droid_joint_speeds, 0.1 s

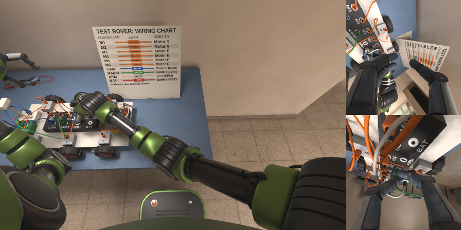R joints -54 39 58 2 -36 -141, 487 436 975, -10 61 -79, -90 -39 -19, 0, tips 0 -8 143, 12 -3 142, -12 17 147. L joints 50 31 110 70 -92 149, 548 496 1196, 50 -32 -81, 77 -26 58, 25, tips 0 21 146, 12 -20 147, -12 -21 146. Torso joints 658. Base. Head -1 60. Camera 101 3 1647, 50 -2 -87, -3 -100 0

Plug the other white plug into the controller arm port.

[0.00, 0.06, -0.20, 0.01, 0.15, -0.01, 1.00, 0.000, 0.000, 0.000, 0.000, 0.000, 0.000, 0.000, 0.000, 0.000, 0.00, 0.00, 0.00, 0.00, 0.00, 0.00, 0.81, 0.000, 0.000, 0.000, 0.000, 0.000, 0.000, 0.000, 0.000, 0.000, 0.000, 0.000, 0.000, 0.00, 0.00, 0.00]
